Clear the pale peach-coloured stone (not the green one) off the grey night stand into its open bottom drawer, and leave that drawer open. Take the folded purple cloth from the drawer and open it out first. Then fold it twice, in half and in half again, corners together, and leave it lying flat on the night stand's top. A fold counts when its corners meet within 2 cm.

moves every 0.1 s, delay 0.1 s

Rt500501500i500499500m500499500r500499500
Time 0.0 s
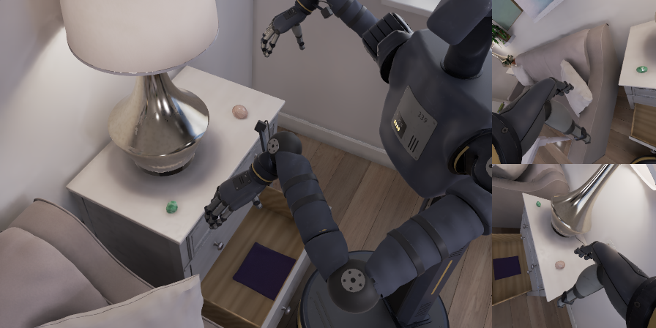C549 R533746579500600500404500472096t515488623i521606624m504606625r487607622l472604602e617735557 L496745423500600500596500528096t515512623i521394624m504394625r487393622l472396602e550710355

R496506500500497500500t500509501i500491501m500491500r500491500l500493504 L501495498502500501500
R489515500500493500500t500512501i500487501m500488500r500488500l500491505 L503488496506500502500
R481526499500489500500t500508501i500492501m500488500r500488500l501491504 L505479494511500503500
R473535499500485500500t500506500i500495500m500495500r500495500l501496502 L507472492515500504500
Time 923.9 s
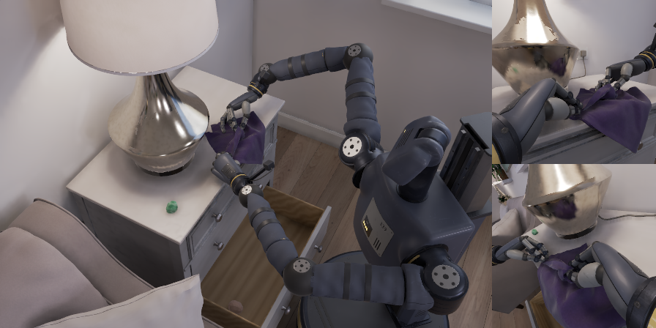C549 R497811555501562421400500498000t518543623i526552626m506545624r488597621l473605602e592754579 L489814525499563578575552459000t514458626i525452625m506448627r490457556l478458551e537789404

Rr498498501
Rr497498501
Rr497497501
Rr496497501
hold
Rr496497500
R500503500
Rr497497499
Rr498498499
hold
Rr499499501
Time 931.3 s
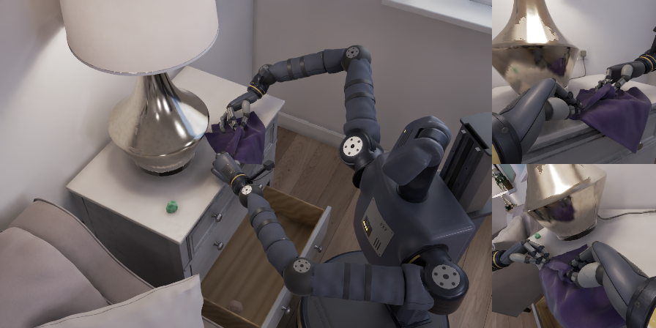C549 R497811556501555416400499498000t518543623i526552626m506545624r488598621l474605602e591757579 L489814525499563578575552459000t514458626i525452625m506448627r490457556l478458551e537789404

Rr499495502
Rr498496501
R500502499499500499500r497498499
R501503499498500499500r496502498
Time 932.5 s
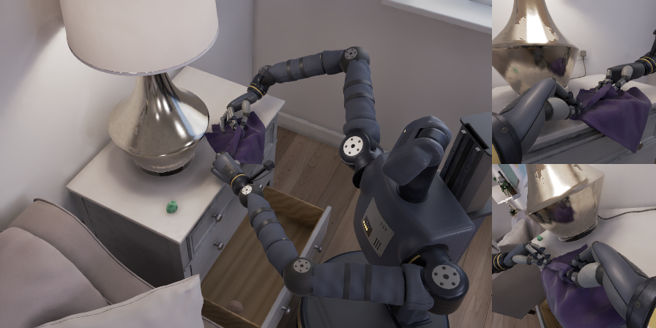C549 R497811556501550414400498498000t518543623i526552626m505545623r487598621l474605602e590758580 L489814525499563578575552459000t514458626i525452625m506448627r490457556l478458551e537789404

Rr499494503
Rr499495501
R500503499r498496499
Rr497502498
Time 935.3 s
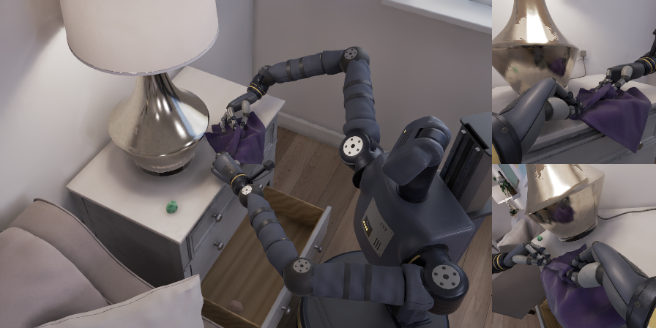C549 R497811556501551414400498498000t518543623i526552626m505545623r489594623l475605602e590758580 L489814525499563578575552459000t514458626i525452625m506448627r490457556l478458551e537789404

Rr496502498
Rr495505497
Rr495506497
Rr495509497
Rr496509499
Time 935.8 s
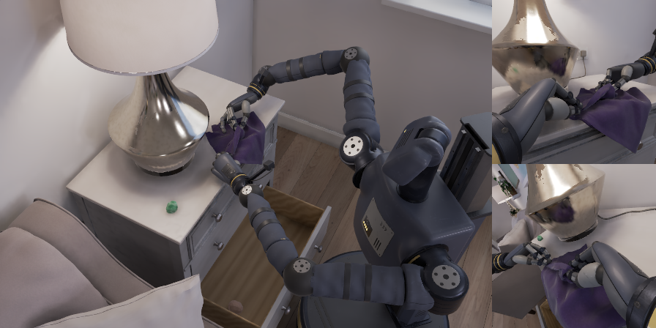C549 R497811556501550414400498497000t518543623i526552626m505545623r487595620l474605601e590758580 L489814525498563578575552459000t514458626i525452625m506448627r490457556l478458551e537789404

Rr498504501
Rr499497503
Rr500495503
Rr501494503
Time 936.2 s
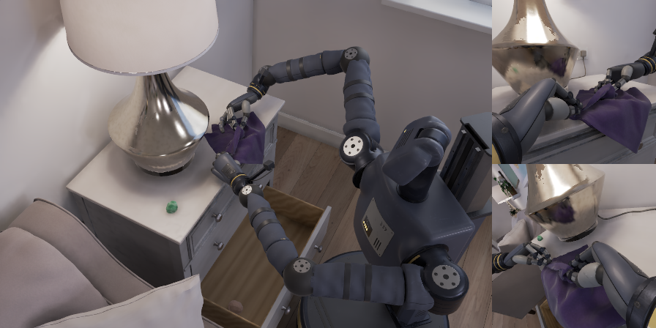C549 R497811556501550414400498497000t518543623i526552626m505545623r487600621l474605601e590758580 L489814525499563578575552459000t514458626i525452625m506448627r490457556l478458551e537789404

Rr501491503
Rr500491501
Rr498494500
Rr497501498
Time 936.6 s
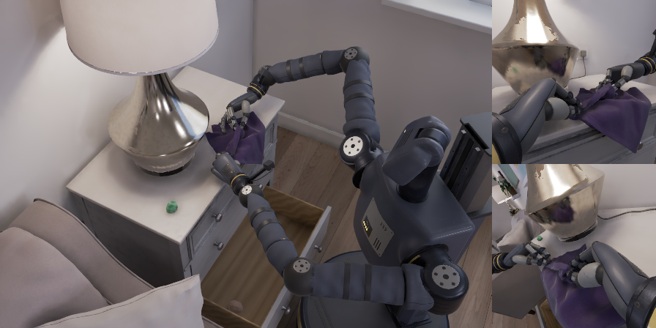C549 R497811556501551414400498498000t518543623i526552626m505545623r489593624l475605602e590758580 L489814525499563578575552459000t514458626i525452625m506448627r490457556l478458551e537789404

Rr495505497
Rr495505497
Rr494508497
Rr495510498
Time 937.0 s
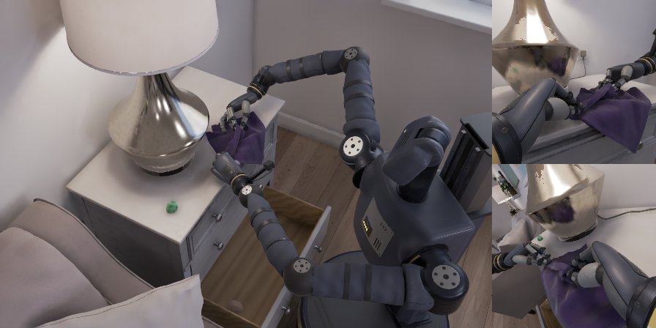C549 R497811556501550414400498497000t518543623i526552626m505545623r487594621l474605601e590758580 L489814525499563578575552459000t514458626i525452625m506448627r490457556l478458551e537789404

Rr497507500
Rr499501502
Rr500495503
Rr501494503
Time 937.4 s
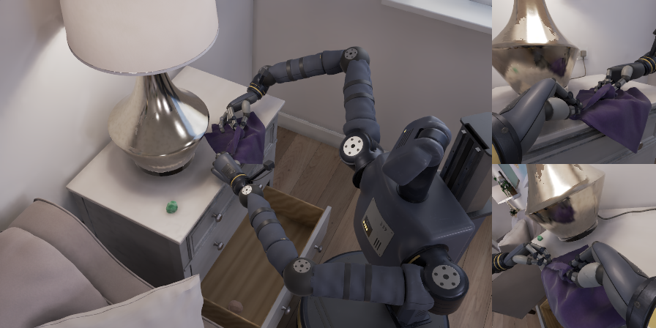C549 R497811556501550414400498497000t518543623i526552626m505545623r486600620l474605601e590758580 L489814525498563578575552459000t514458626i525452625m506448627r490457556l478458551e537789404

Rr501493503
Rr500493502
Rr499494501
Rr497498499
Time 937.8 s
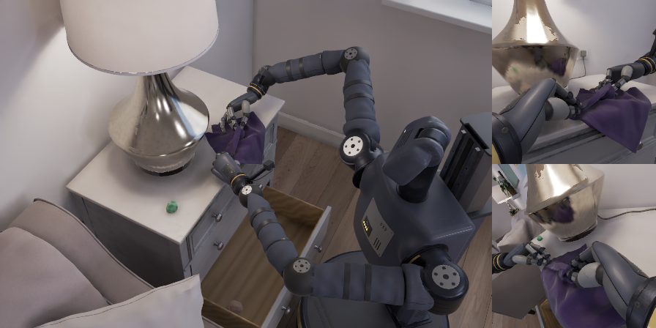C549 R497811556501551414400498498000t518543623i526552626m505545623r489594623l475605602e590758580 L489814525499563578575552459000t514458626i525452625m506448627r490457556l478458551e537789404

Rr496503497
Rr495505497
Rr495506497
Rr495508498
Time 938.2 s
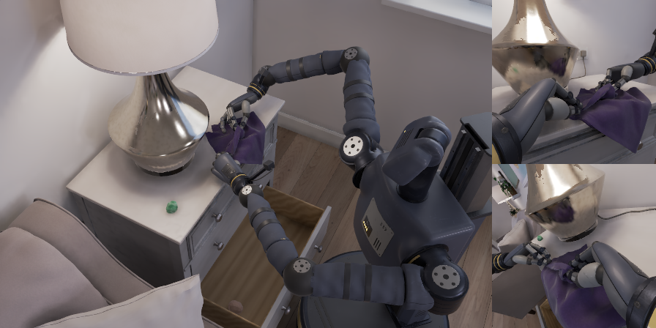C549 R497811556501550414400498497000t518543623i526552626m505545623r487595621l474605601e590758580 L489814525499563578575552459000t514458626i525452625m506448627r490457556l478458551e537789404

Rr496509499
Rr497504501
Rr499498503
Rr500494503
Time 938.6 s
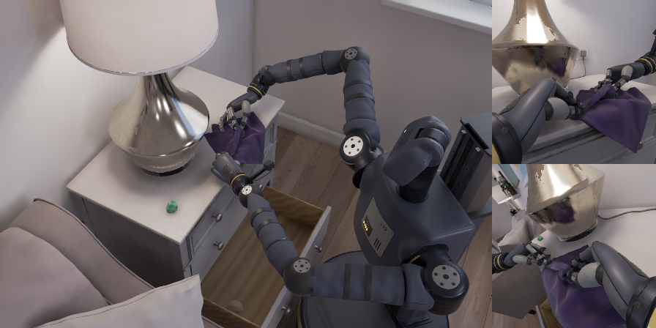C549 R497811556501550414400498497000t518543623i526552626m505545623r486600620l474605601e590758580 L489814525498563578575552459000t514458626i525452625m506448627r490457556l478458551e537789404

Rr501493503
Rr501490502
Rr500491501
Rr498495499
